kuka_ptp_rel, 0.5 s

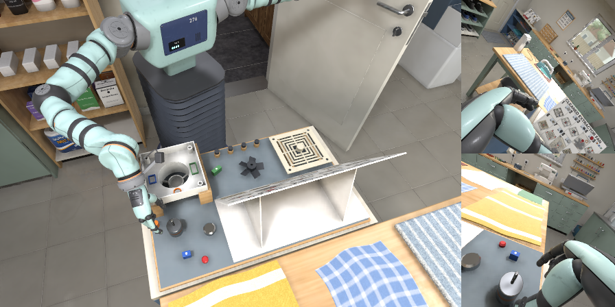R joints 62 74 -49 84 80 -65 87, 640 -395 958, 18 29 -94, 85 -53 0, 38, tips 13 4 105, 13 74 105, 5 37 62. L joints 19 84 36 93 -88 83 -121, 467 415 1278, 31 -95 -10, -86 -32 40, 81, tips 13 10 103, 18 -89 104, 3 -89 105. Torso joints 220. Base. Camera 984 -410 1630, -49 34 -80, 58 82 -1

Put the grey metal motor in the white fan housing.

R: PTP_REL {A1 -1.46, A2 -5.06, A3 -1.17, A4 -2.77, A5 -6.09, A6 3.17, A7 0.93}
R: GRIP(37.7)
R: SET_thumb({thumb_x 0.0, thumb_y 1.0, thumb_z 0.0})
R: SET_index({index_x 0.0, index_y -1.9, index_z -0.3})
L: PTP_REL {A1 -0.08, A2 -0.02, A3 0.15, A4 0.07, A5 -0.03, A6 0.05, A7 0.03}
